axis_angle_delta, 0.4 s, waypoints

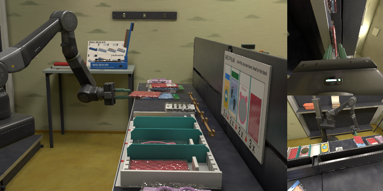R 568 -367 8, 24 -97 4, -1 4 100, 21. Base. Camera -819 -1061 342, 89 39 -22, 40 -92 0

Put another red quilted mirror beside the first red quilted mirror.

position: 0.6 -2.0 0.1; rotation: 0.92 0.39 0.01 2.2; gripper: 1.8
base: 0.0 0.0 0.0
